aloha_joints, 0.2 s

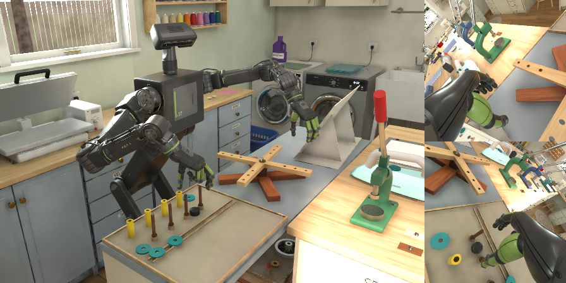R joints 23 67 2 104 85 -84 -17, 445 -400 114, 0 0 -100, 84 55 0, 74, tips 15 3 127, 24 90 125, 6 93 125, -10 41 66, -21 39 60. L joints 103 31 -96 85 78 -61 39, 600 91 154, 0 0 -100, -94 35 0, 65, tips 15 -7 125, 21 -86 125, 4 -86 126, -12 -87 122, -27 -89 109. Torso joints 403. Base. Camera 1088 -1209 663, -54 76 -36, 82 57 -2
[1.790, 0.544, -1.677, 1.487, 1.367, -1.065, 0.678, 0.67, 0.015, -0.007, 0.125, 0.021, -0.086, 0.125, 0.004, -0.086, 0.126, -0.012, -0.087, 0.122, -0.027, -0.089, 0.109, 0.396, 1.166, 0.031, 1.810, 1.476, -1.460, -0.299, 0.77, 0.015, 0.003, 0.127, 0.024, 0.090, 0.125, 0.006, 0.093, 0.125, -0.010, 0.041, 0.066, -0.021, 0.039, 0.060, 0.403, 0.000, 0.000, 0.000]

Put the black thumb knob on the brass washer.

[1.790, 0.544, -1.677, 1.487, 1.367, -1.065, 0.678, 0.68, 0.015, -0.006, 0.125, 0.021, -0.087, 0.126, 0.004, -0.087, 0.125, -0.012, -0.087, 0.122, -0.028, -0.090, 0.109, 0.376, 1.162, 0.037, 1.812, 1.470, -1.448, -0.304, 0.64, 0.015, 0.005, 0.124, 0.024, 0.077, 0.125, 0.006, 0.081, 0.125, -0.010, 0.041, 0.066, -0.021, 0.040, 0.059, 0.403, 0.000, 0.000, 0.000]
